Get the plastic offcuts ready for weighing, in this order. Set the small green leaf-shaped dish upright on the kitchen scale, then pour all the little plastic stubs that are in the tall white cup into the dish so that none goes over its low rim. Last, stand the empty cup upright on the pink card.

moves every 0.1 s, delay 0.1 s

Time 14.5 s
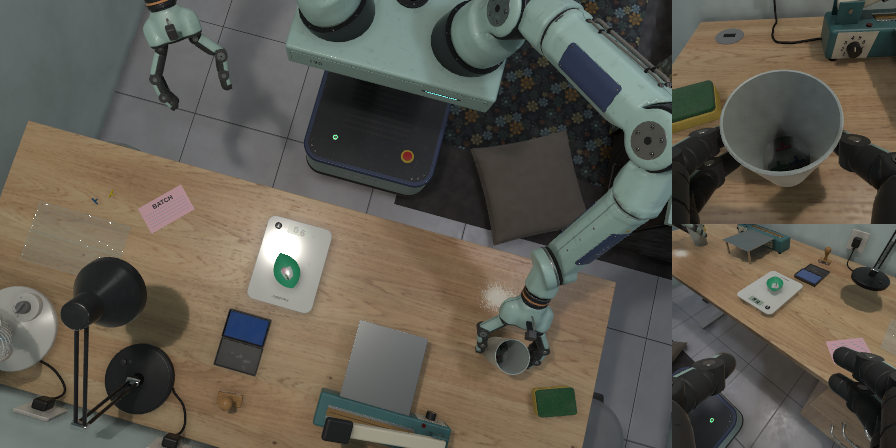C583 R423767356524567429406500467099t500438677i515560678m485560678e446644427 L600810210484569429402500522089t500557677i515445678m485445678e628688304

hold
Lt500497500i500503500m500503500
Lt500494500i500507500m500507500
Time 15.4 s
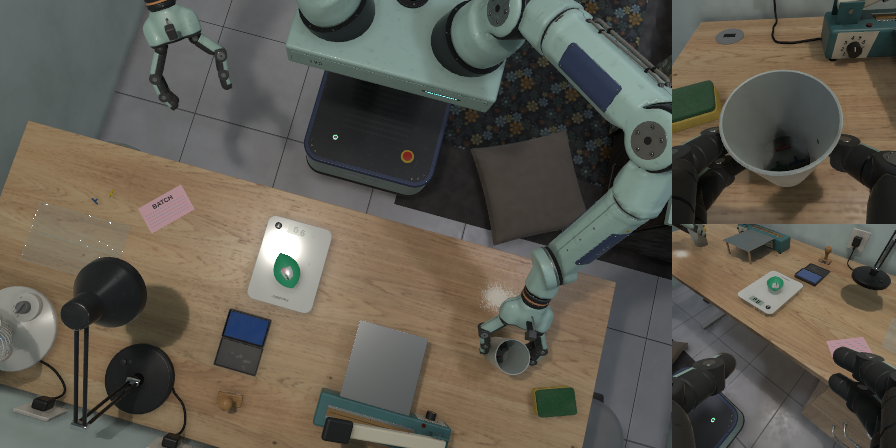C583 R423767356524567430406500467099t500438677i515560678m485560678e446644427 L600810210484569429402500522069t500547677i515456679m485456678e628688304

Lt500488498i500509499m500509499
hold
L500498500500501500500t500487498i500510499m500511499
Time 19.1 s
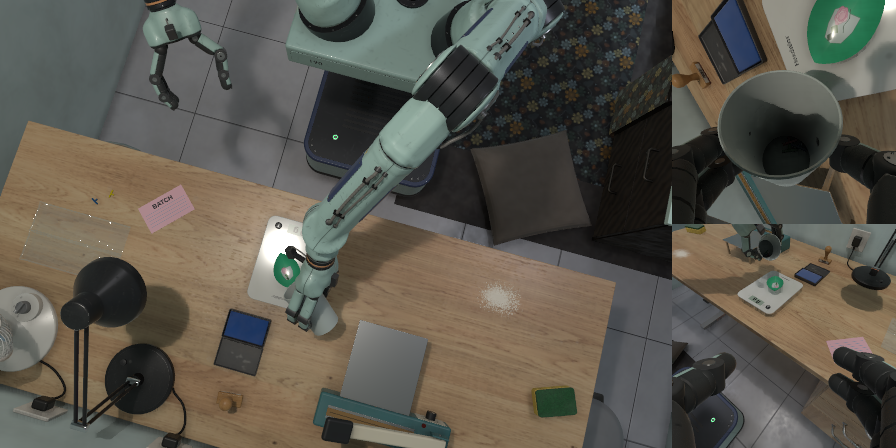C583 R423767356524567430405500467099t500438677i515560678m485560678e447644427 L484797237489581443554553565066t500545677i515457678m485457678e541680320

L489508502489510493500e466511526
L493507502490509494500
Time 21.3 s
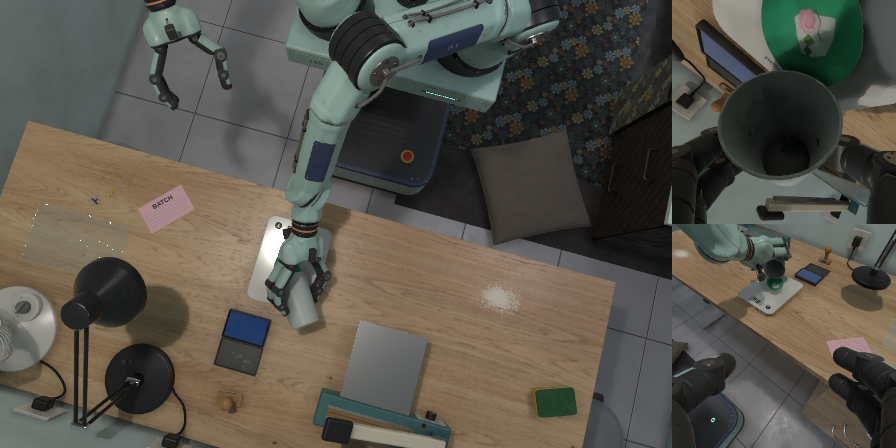C583 R423767356524567430406500467099t500438677i515560678m485560678e447644427 L476804241490550414580555522066t500545677i515457678m485457678e512696342

L501500501496500499500e491508510
L501500501497500499500e492507509
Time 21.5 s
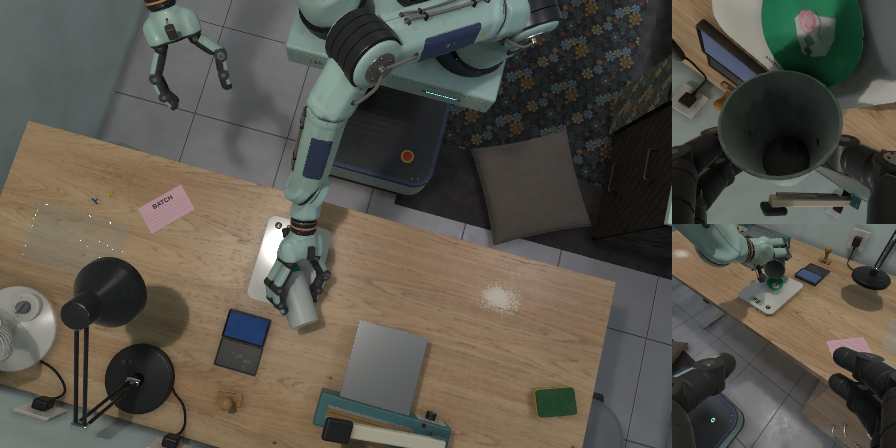C583 R423767356524567430406500467099t500438677i515560678m485560678e447644427 L476803241490548413581555521066t500545677i515457678m485457678e510697344

L500499501497500499500e494506508
L500499502497500499500
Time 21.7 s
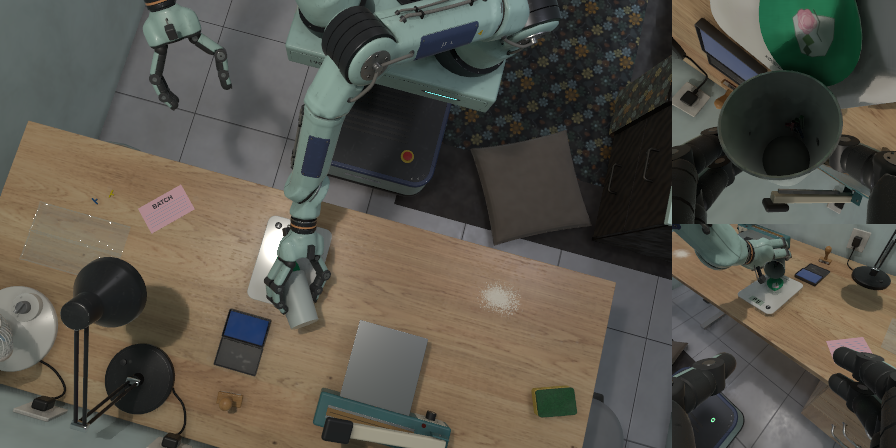C583 R423767356524567430406500467099t500438677i515560678m485560678e446644427 L476803241490546412581555519066t500545677i515457678m485457678e509698345

L501499502497500499500
L501499502496500499500
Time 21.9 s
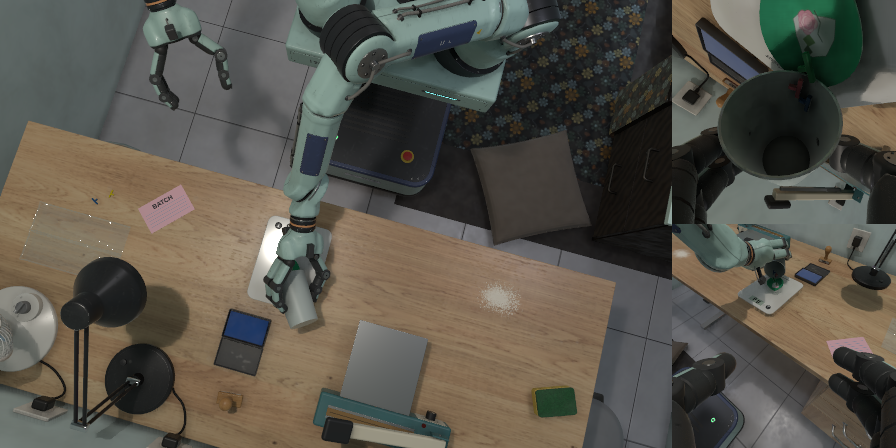C583 R423767356524567430406500467099t500438677i515560678m485560678e447644427 L476803241491544411582554518066t500545677i515457678m485457678e508699347

L501499501496500499500
L500500502496500498500
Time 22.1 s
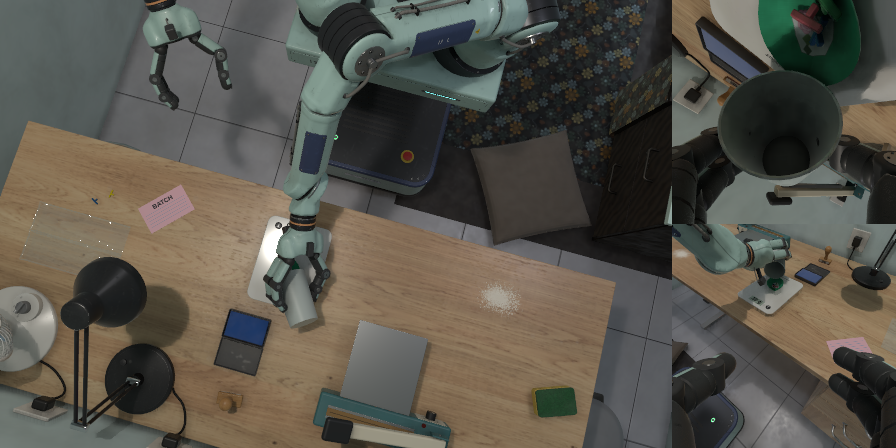C583 R423767356524567430406500467099t500438677i515560678m485560678e447644427 L476802242491542410582554517066t500545677i515457678m485457678e507700348

L500499502496500498500
L500499502496499499500
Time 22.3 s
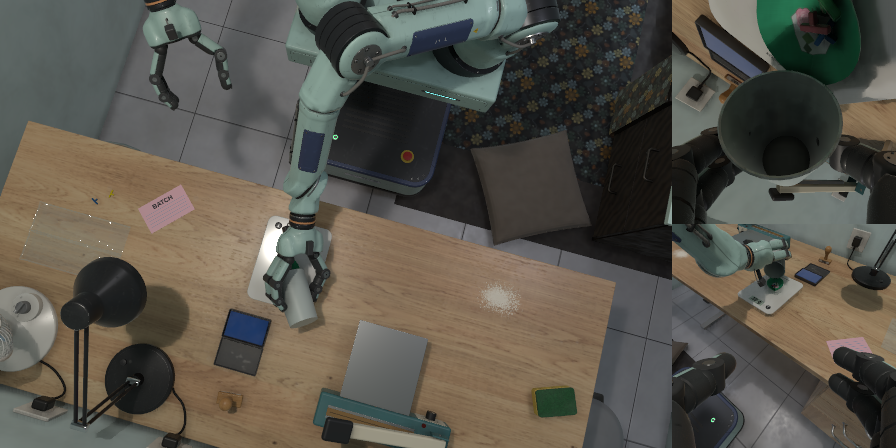C583 R423767356524567430406500467099t500438677i515560678m485560678e447644427 L476802242491539408583554515066t500545677i515457678m485457678e506701349

L500499502496499499500
L500500503496500499500
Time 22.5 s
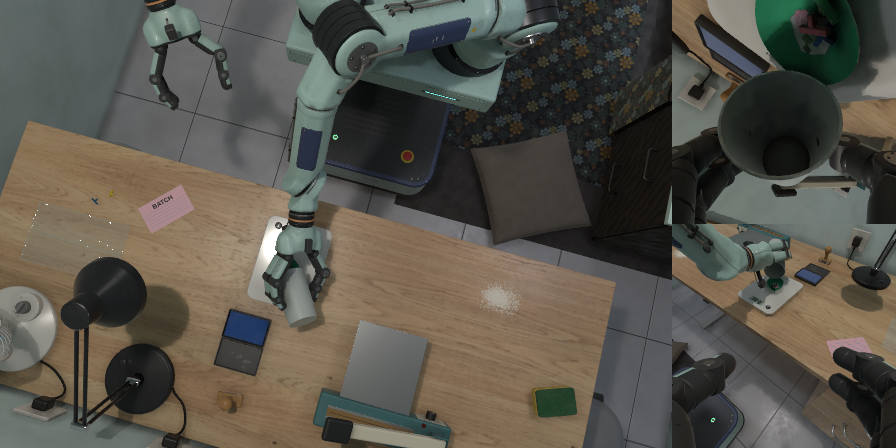C583 R423767356524567430406500467099t500438677i515560678m485560678e447644427 L475802242492537407584553514066t500545677i515457678m485457678e505703351

L500499503495500498500
L501498502495500498500
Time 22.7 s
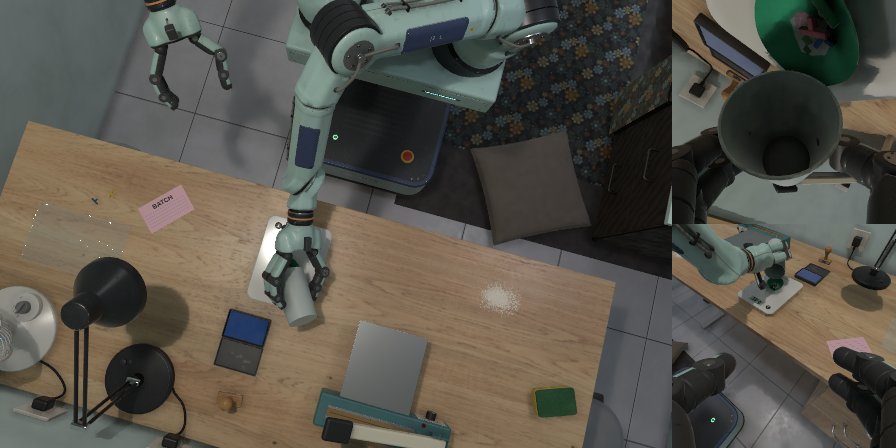C583 R423767356524567430406500467099t500438677i515560678m485560678e447644427 L475802243493534406584553512066t500545677i515457678m485457678e503705353

L500499503495500498500
L500499503495500498500
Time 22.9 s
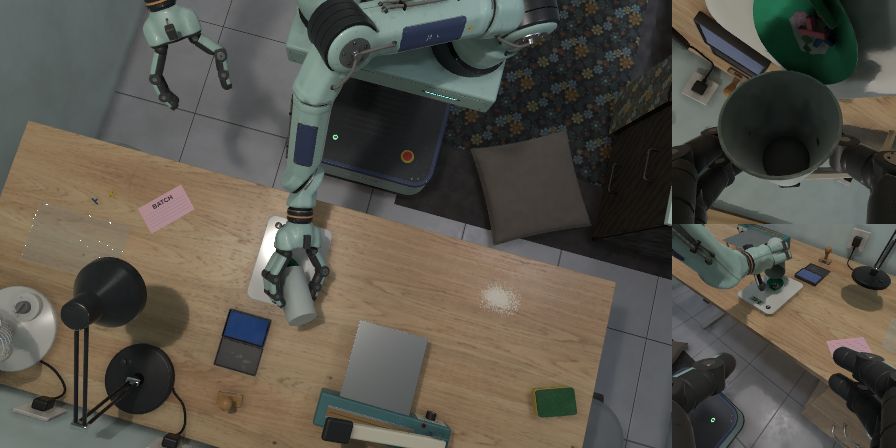C583 R423767356524567430406500467099t500438677i515560678m485560678e447644427 L475801244493531405585552511066t500545677i515457678m485457678e502706354

L499499503495500498500
L500500502495500499500
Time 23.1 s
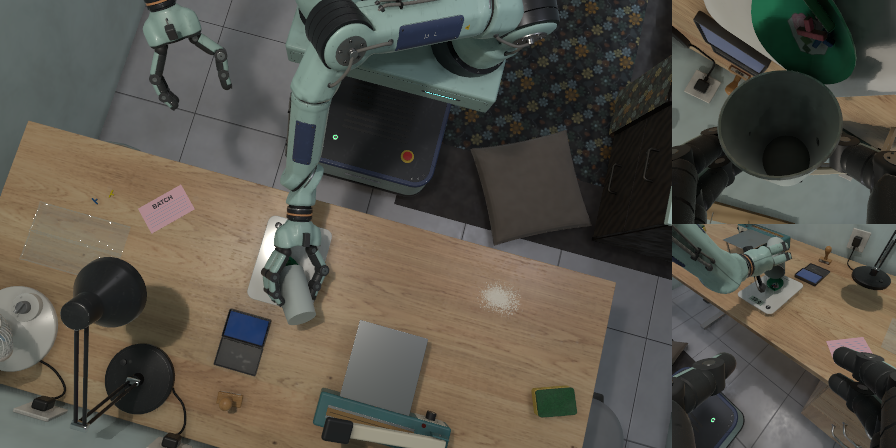C583 R423767356524567430406500467099t500438677i515560678m485560678e447644427 L475801244493528404586551509066t500545677i515457678m485457678e501708356

L501500502496500499500
L501500502497500499500
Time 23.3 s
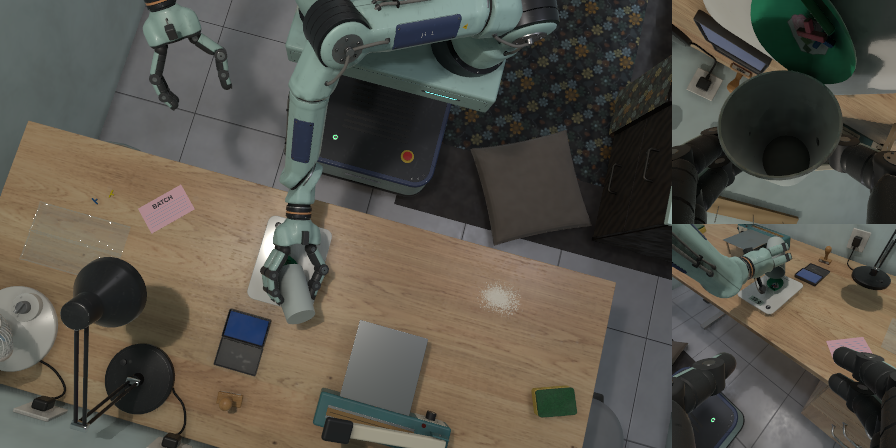C583 R423767356524567430406500467099t500438677i515560678m485560678e447644427 L475800245494524403586550507066t500545677i515457678m485457678e500710358

hold
L501500500499500500500
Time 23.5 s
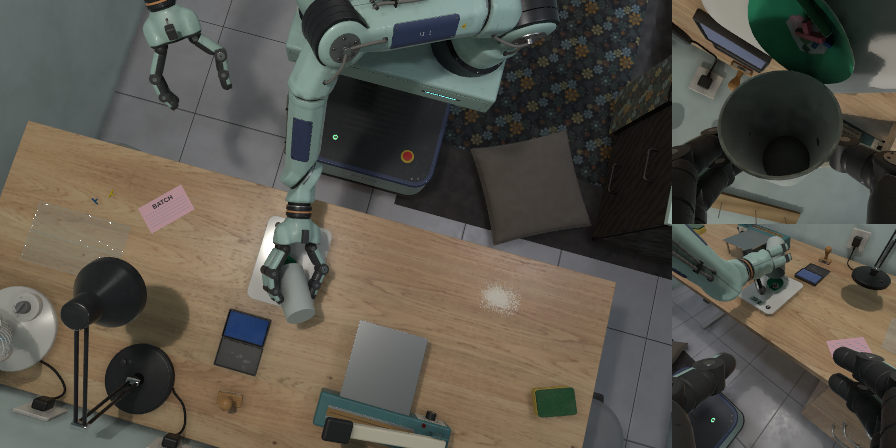C583 R423767356524567430406500467099t500438677i515560678m485560678e447644427 L475800245494522403587550506066t500545677i515457678m485457678e499711359

hold
L501501500
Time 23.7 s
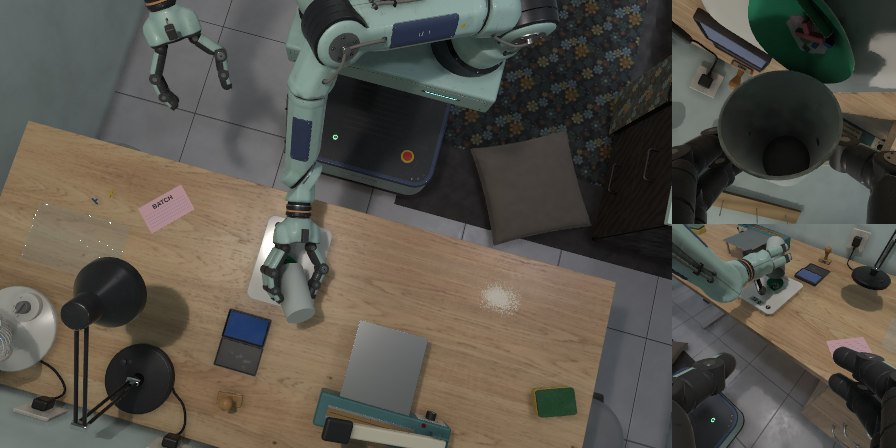C583 R423767356524567430406500467099t500438677i515560678m485560678e447644427 L475800245494521403587550506066t500545677i515457678m485457678e499712359

hold
L501500499501500500500
L502498498503499501500
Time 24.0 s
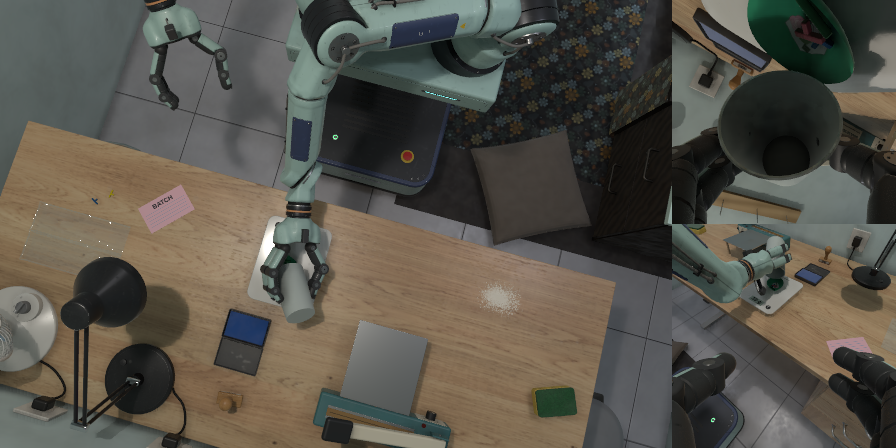C583 R423767356524567430406500467099t500438677i515560678m485560678e447644427 L475800245494521403587550505066t500545677i515457678m485457678e499712359

L503496497507499503500
L504494496510498505500
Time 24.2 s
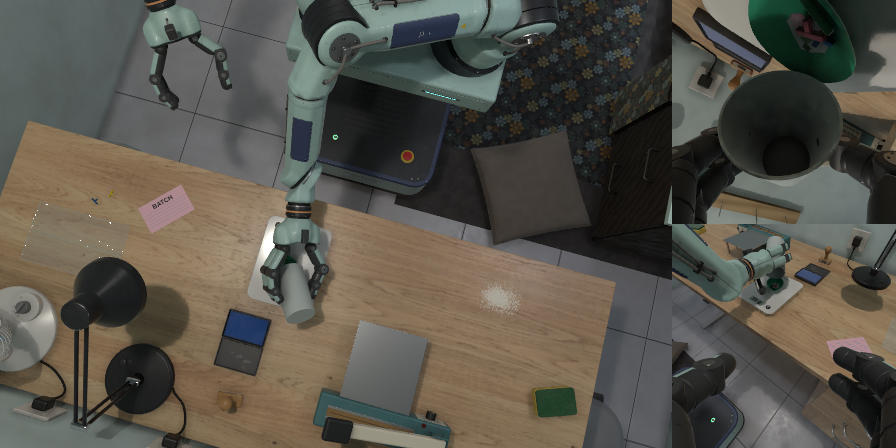C583 R423767356524567430406500467099t500438677i515560678m485560678e447644427 L475800245494523403586550507066t500545677i515457678m485457678e500711358

L505493494513497506500
L504492493516496507500
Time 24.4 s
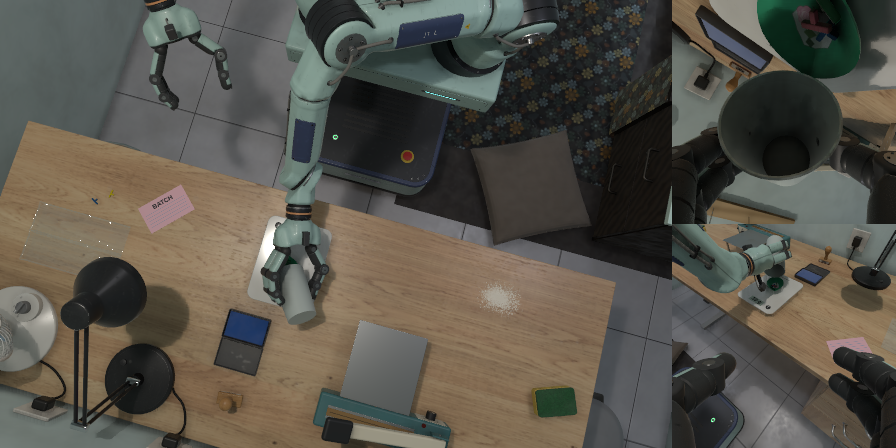C583 R423767356524567430406500467099t500438677i515560678m485560678e447644427 L475799244495529405585552511066t500545677i515457678m485457678e502705356

L503491494517496508500
L500491496517496508500
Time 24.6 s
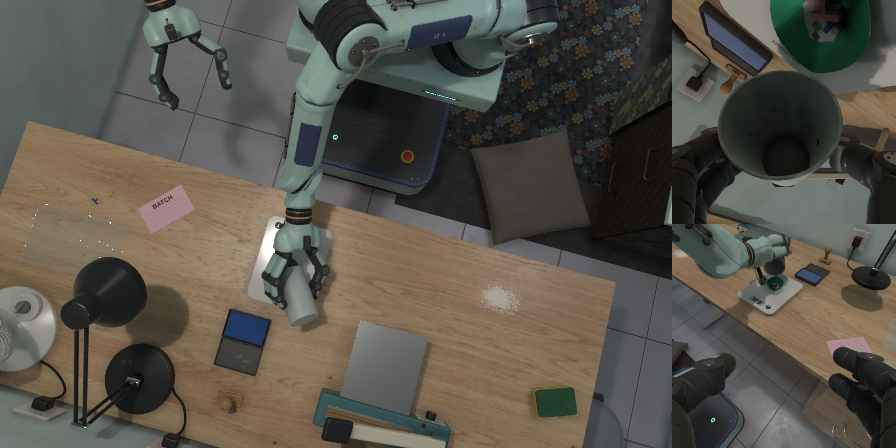C583 R423767356525567430406500467099t500438677i515560678m485560678e447644427 L476797243496542409581555522066t500545677i515457678m485457678e510694348

L496491499517496508500
L492491502517495509500
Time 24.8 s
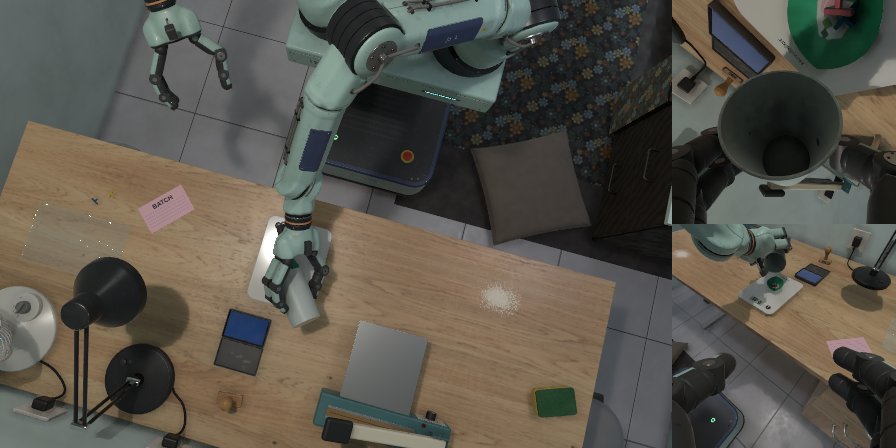C583 R423767356525567430406500467099t500438677i515560678m485560678e447644427 L476796242496552415577556531066t500545677i515457678m485457678e516688343

L488492506516495509500
L483493509516495510500
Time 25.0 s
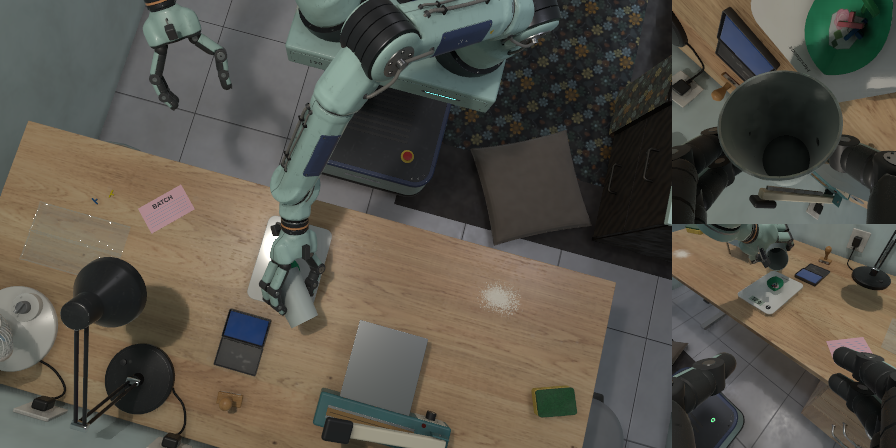C583 R423767356525567430406500467099t500438677i515560678m485560678e447644427 L474794243495559420573557538066t500545677i515457678m485457678e518686341

L479493513516494510500
L476493515515494510500
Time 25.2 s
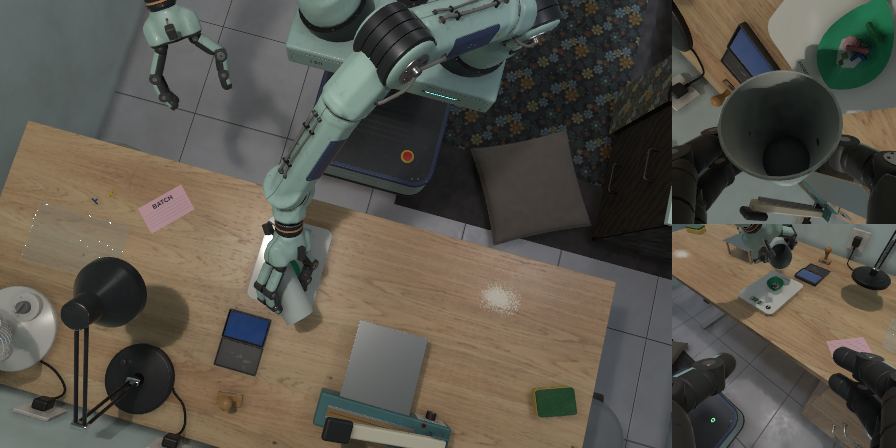C583 R423767356524567430406500467099t500438677i515560678m485560678e447644427 L470793245494568427567557547066t500545677i515457678m485457678e523683337

L473494518515494510500
L470494520515493511500
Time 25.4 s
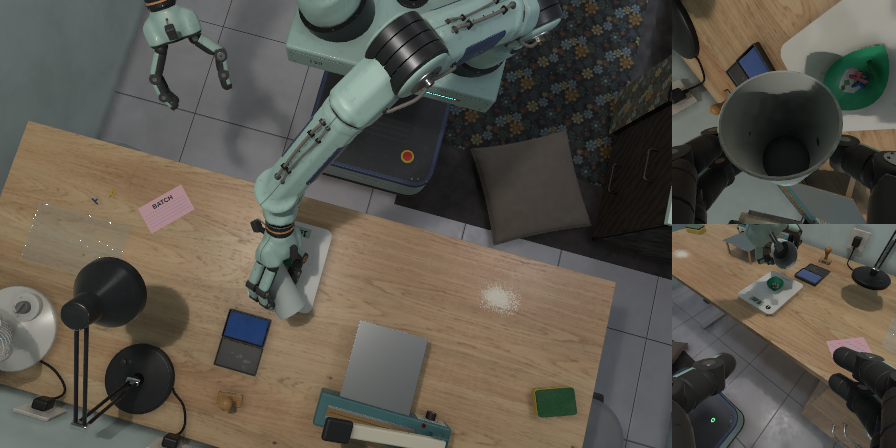C583 R423767356524567430406500467099t500438677i515560678m485560678e447644427 L465792248492575434561556556066t500545677i515457678m485457678e527682333

L469494521515493511500
L469495521515493511500
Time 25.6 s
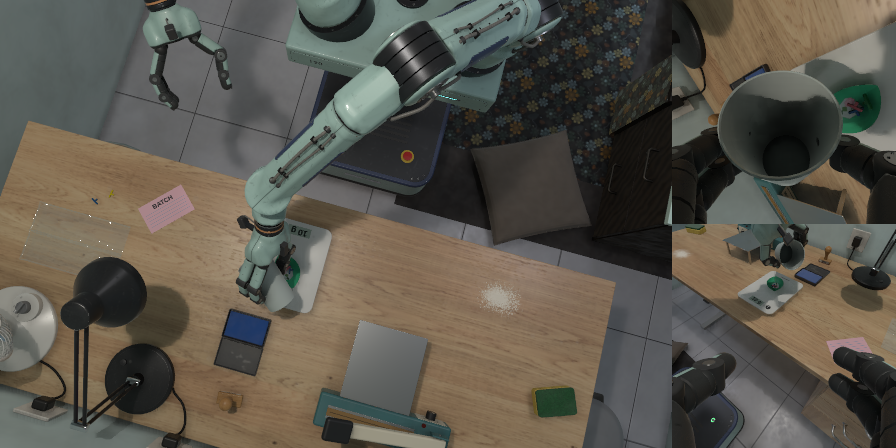C583 R423767356524567430406500467099t500438677i515560678m485560678e447644427 L459790252489580442553554565066t500545677i515457678m485457678e529682329

L470496521514493511500
L469498521514493511500
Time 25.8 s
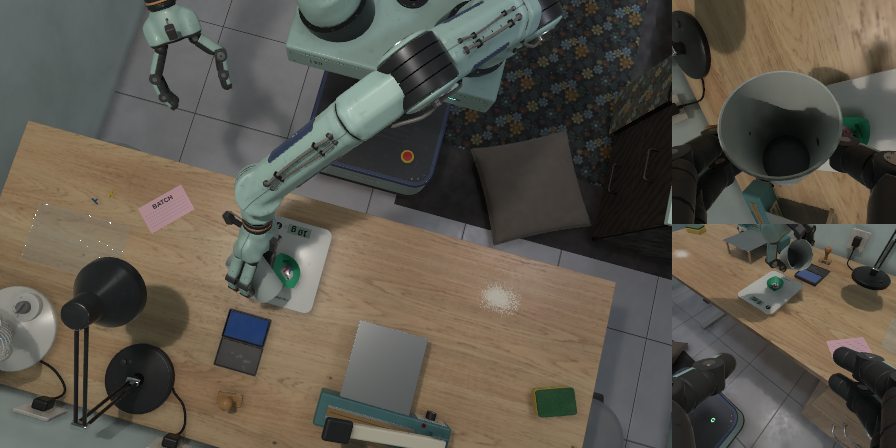C583 R423767356524567430406500467099t500438677i515560678m485560678e447644427 L452789257486585450545551573066t500545677i515457678m485457678e531684327

L468499522513493512500
L469500522513492512500
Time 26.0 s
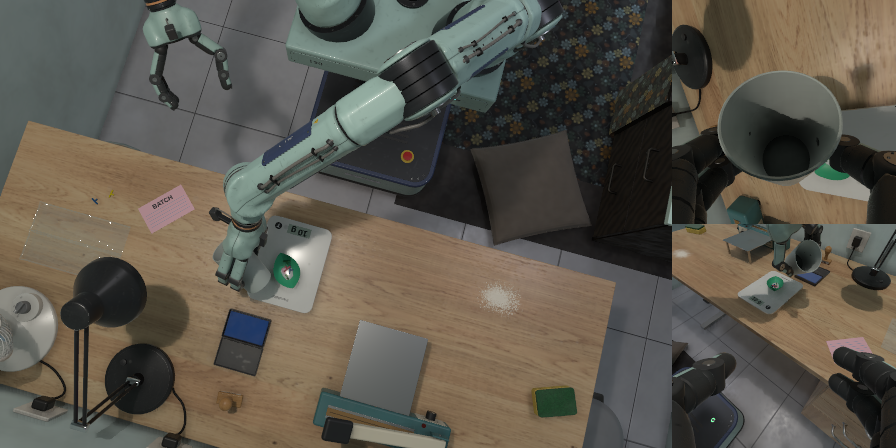C583 R423767356524567430406500467099t500438677i515560678m485560678e447644427 L445788262481588457537547580066t500545677i515457678m485457678e531686325

L469502522512492513500
L468503522511492514500
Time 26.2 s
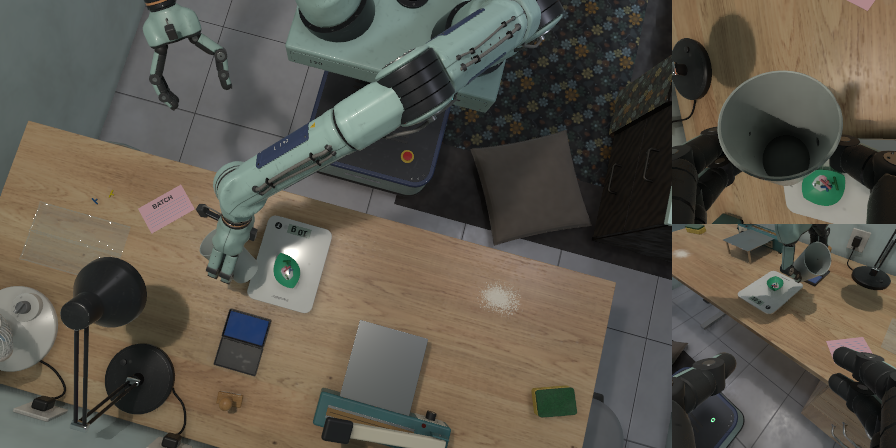C583 R423767356524567430406500467099t500438677i515560678m485560678e447644427 L438788267476590464529542586066t500545677i515457678m485457678e530689324

L469506522511492514500
L468506522510492514500
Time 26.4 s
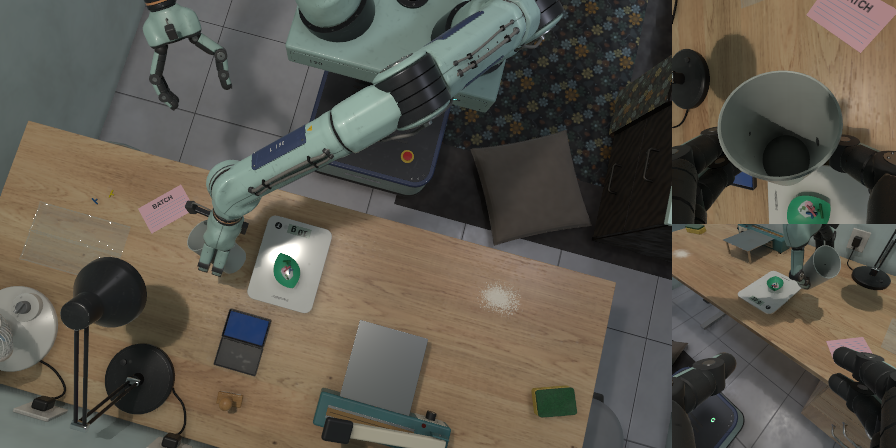C583 R423767356524567430406500467099t500438677i515560678m485560678e447644427 L431789271469590470519537591066t500545677i515457678m485457678e529691323

L468508523510492514500
L469509523509492514500
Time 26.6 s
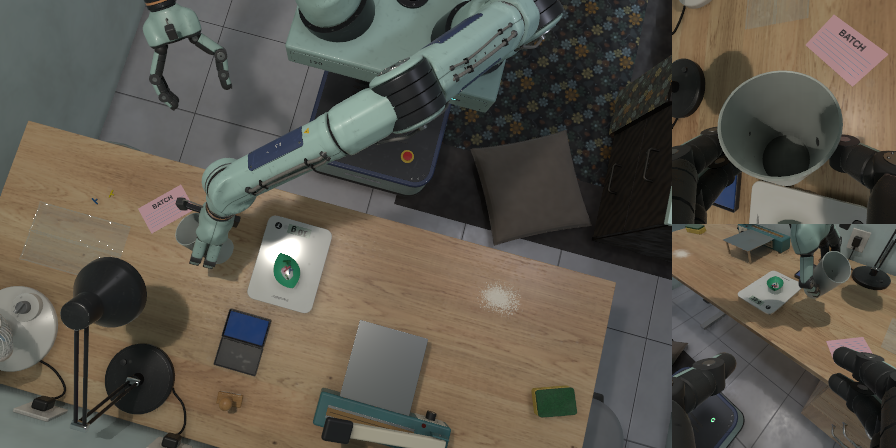C583 R423767356524567430406500467099t500438677i515560678m485560678e447644427 L423790276462589475510531594066t500545677i515457678m485457678e528693322

L470509522509492514500
L471509521508492514500
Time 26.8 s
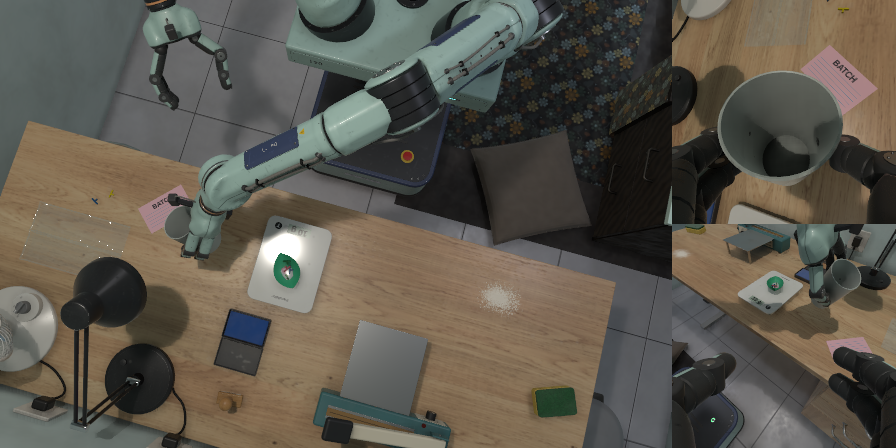C583 R423767356524567430406500467099t500438677i515560678m485560678e447644427 L416792281455587478502525597066t500545677i515457678m485457678e526696323

L473510520507493513500
L476512519507494512500
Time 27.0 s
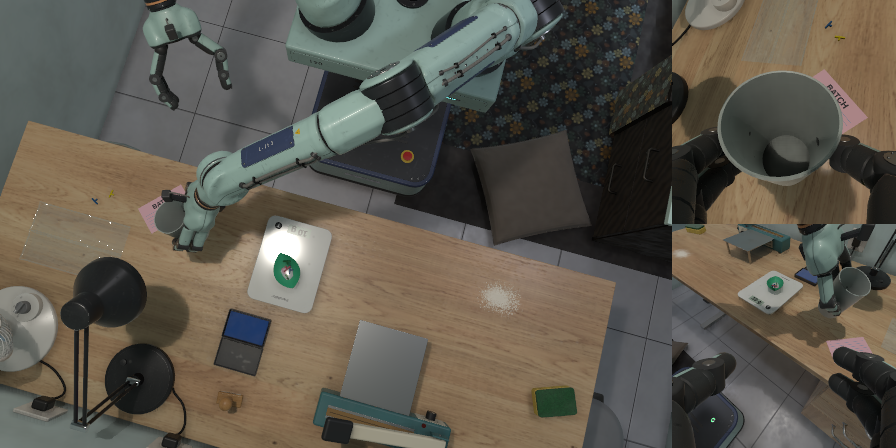C583 R423767356524567430406500467099t500438677i515560678m485560678e447644427 L408794287447582481492518598066t500545677i515457678m485457678e523699324

L478513517506494511500
L479514516505494510500
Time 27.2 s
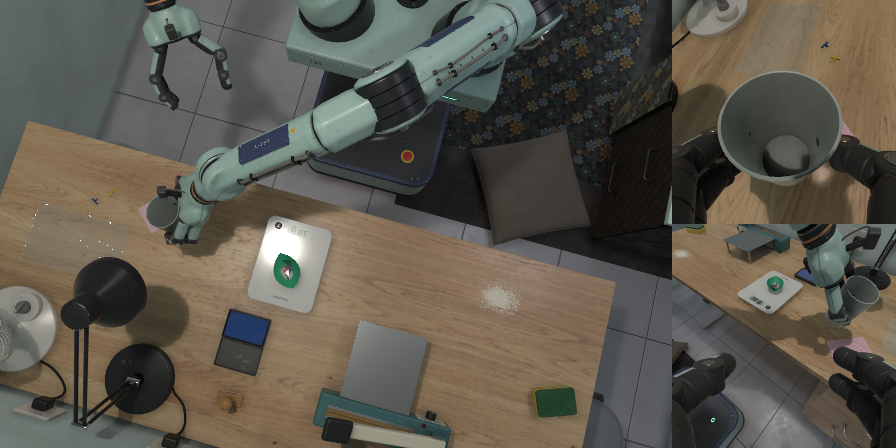C583 R423767356524567430406500467099t500438677i515560678m485560678e447644427 L404795290443580482488513598066t500545677i515457678m485457678e522700324

L481515515505495509500
L484518513504495508500
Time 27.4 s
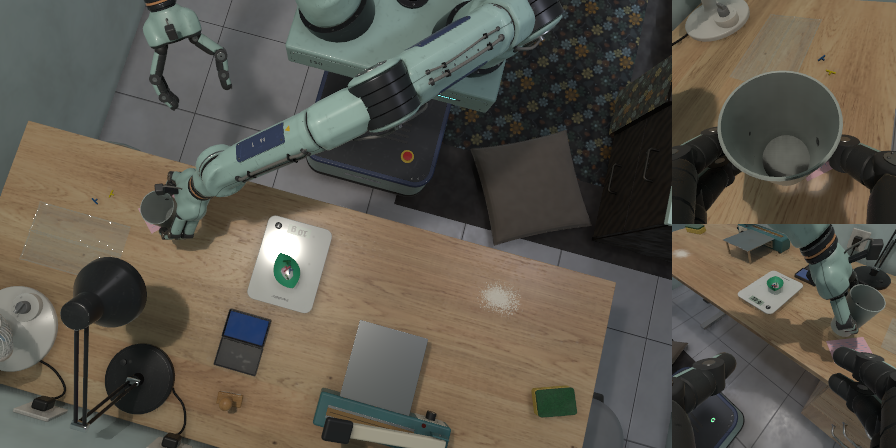C583 R423767356524567430406500467099t500438677i515560678m485560678e447644427 L399798293438576482482508598066t500545677i515457678m485457678e519703326

L487519510503496507500
L490518508502497505500
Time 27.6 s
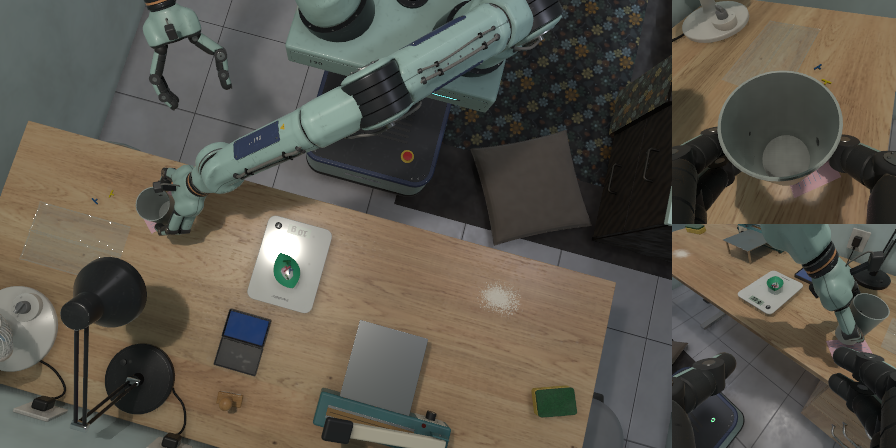C583 R423767356524567430406500467099t500438677i515560678m485560678e447644427 L395802295434573482478504598066t500545677i515457678m485457678e516706328

L493516506501498504500
L495513504500498503500
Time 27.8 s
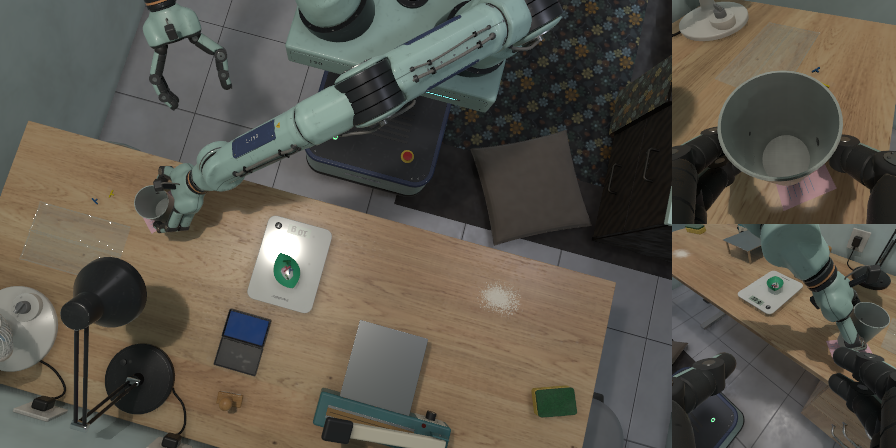C583 R423767356524567430406500467099t500438677i515560678m485560678e447644427 L393806297432571482476501597066t500545677i515457678m485457678e514709330

L497511503500499502500
L498508502500499501500
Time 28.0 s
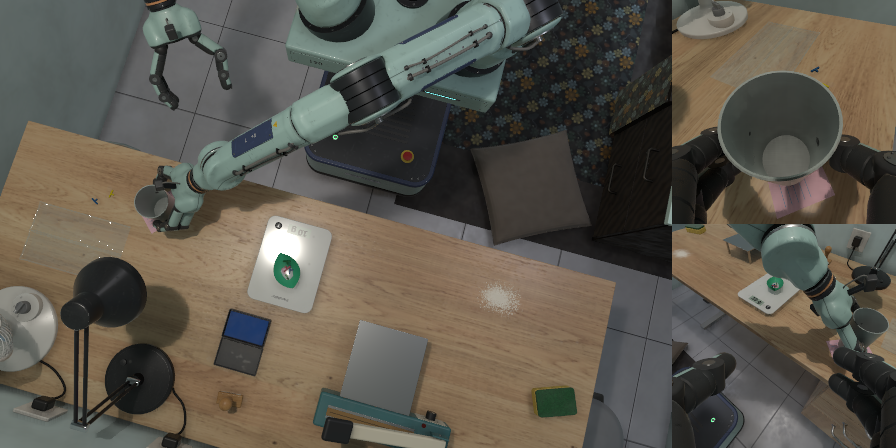C583 R423767356524567430406500467099t500438677i515560678m485560678e447644427 L391809298431570482475500597066t500545677i515457678m485457678e512711332

L500506501
hold
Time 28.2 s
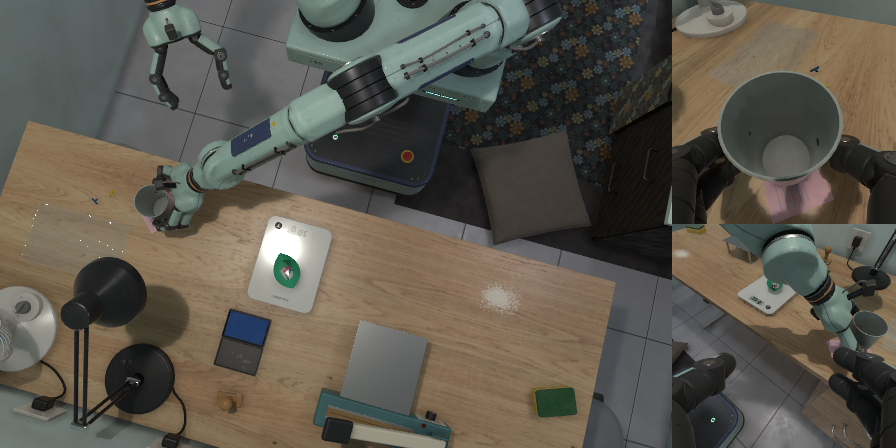C583 R423767356524567430406500467099t500438677i515560678m485560678e447644427 L390810299431569481474500597066t500545677i515457678m485457678e511713333

hold
Lt500494499i500505499m500505499
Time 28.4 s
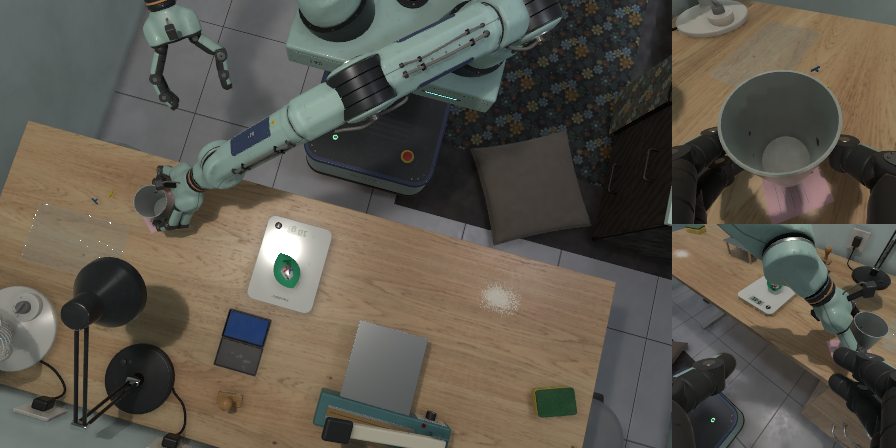C583 R423767356524567430406500467099t500438677i515560678m485560678e447644427 L390810299430569481474500596066t500545676i515457678m485457678e511713333

L502504501t500501500i500501500m500501500
Li500499500m500499500
L501504501501500500500t500501500
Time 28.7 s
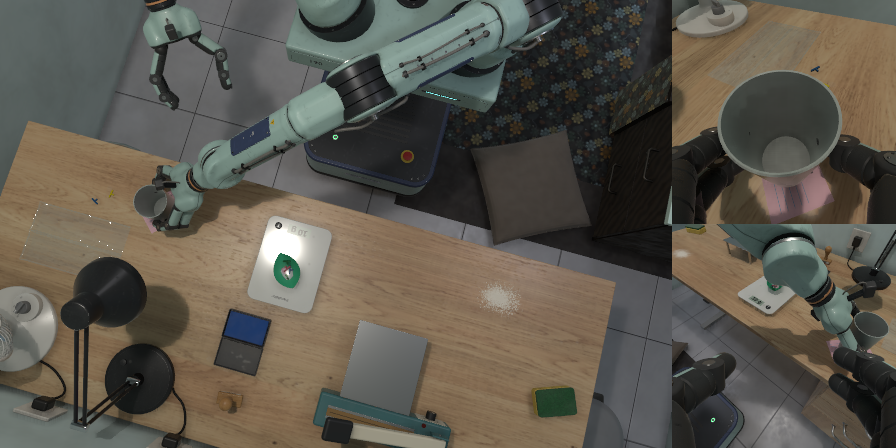C583 R423767356524567430406500467099t500438677i515560678m485560678e447644427 L390810299430569481474500596067t500546676i515456678m485456678e510713333

L501502500i500499500m500499500
L502499499t500501500i500498500m500499500
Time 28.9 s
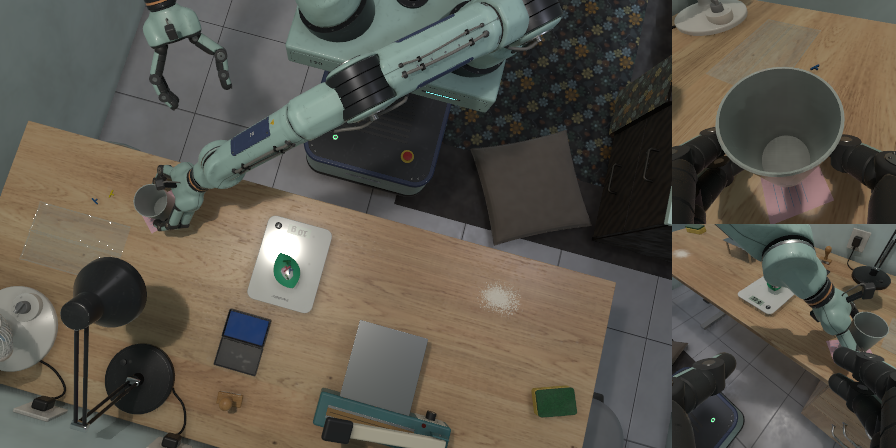C583 R423767356524567430406500467099t500438677i515560678m485560678e447644427 L390811299431569481474500597069t500547676i515455678m485455678e510713333

L505496500t500505500i500495500m500495500
L508492501t500510500i500492500m500492500
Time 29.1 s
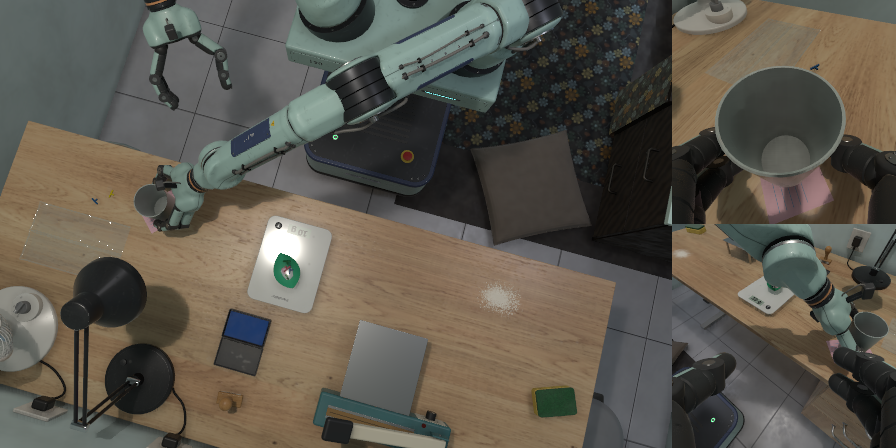C583 R423767356524567430406500467099t500438677i515560678m485560678e447644427 L390811299431569481474500597070t500547676i515455678m485455678e511713333

L512487503t500511500i500489500m500489500
L515483504t500511500i500488500m500488500
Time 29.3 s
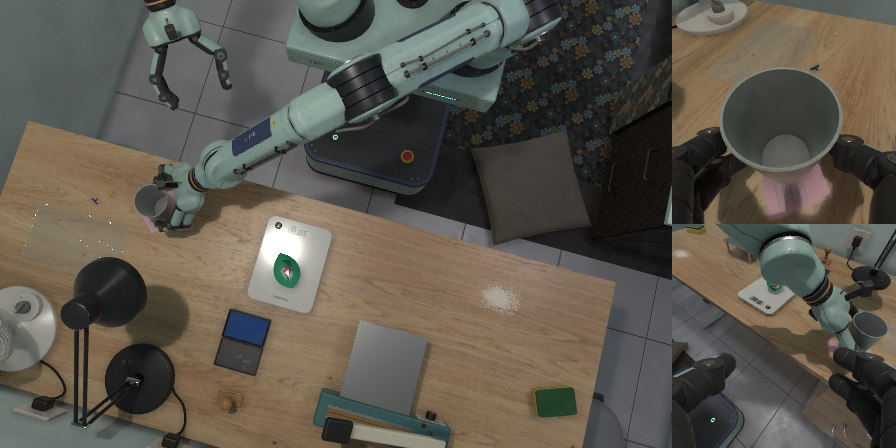C583 R423767356524567430406500467099t500438677i515560678m485560678e447644427 L392810299430569481474500596077t500551677i515451678m485451678e511711333

L519477505t500510500i500488500m500488500
L523474506500500500500t500511500i500488500m500488500
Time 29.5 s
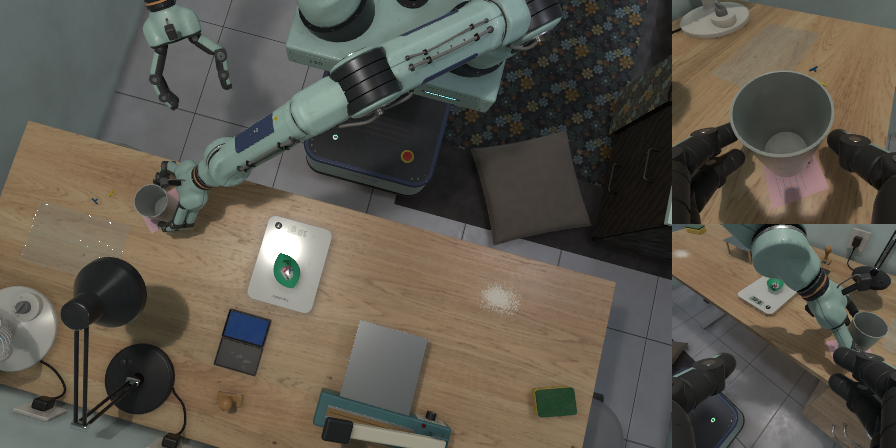C583 R423767356525567430406500467099t500438677i515560678m485560678e447644427 L395806300430569481474500596091t500558677i515444678m485445678e513705334

L525471507t500511500i500489500m500489500
L526471507
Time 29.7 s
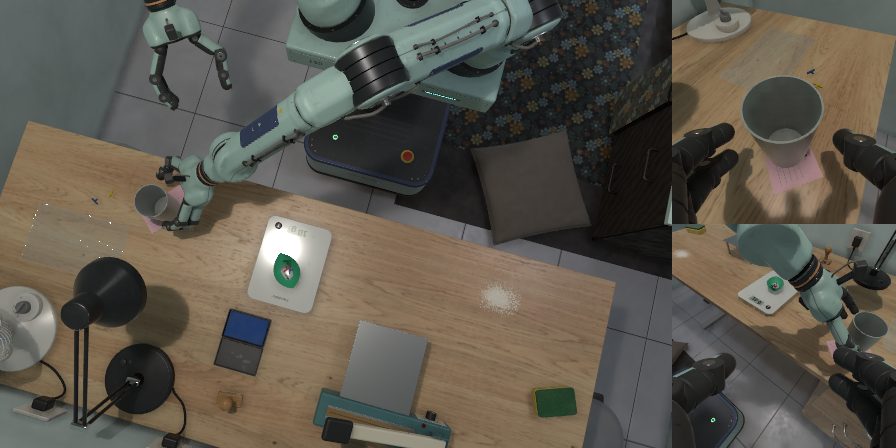C583 R423767356525567430406500467099t500438677i515560678m485560678e447644427 L400799301430569481474500596108t500566677i515436678m485436678e517693336

L523474506
L519479504
